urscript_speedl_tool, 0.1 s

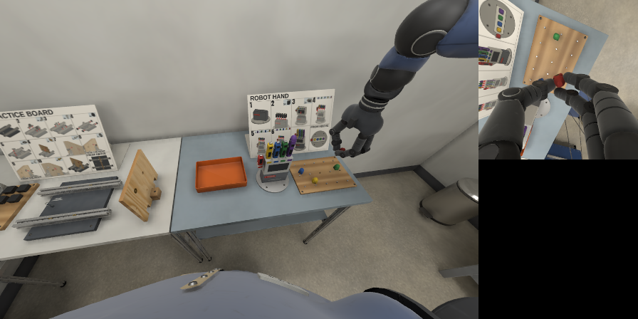R 369 416 410, 3 100 3, 43 2 -90, 4, tips 0 -16 175, 15 18 178, -15 3 175. Base. Camera 614, 0 75 66, 100 1 0

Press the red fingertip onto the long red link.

speedl(in_tool([-0.143, -0.071, -0.166, -0.04, 0.01, 0.36]), a=5)
rq_move(255)
set_thumb([0.000, 0.000, 0.000])
set_index([0.000, 0.000, 0.000])
set_middle([0.000, 0.000, 0.000])
set_base([0.000, 0.000, 0.00])
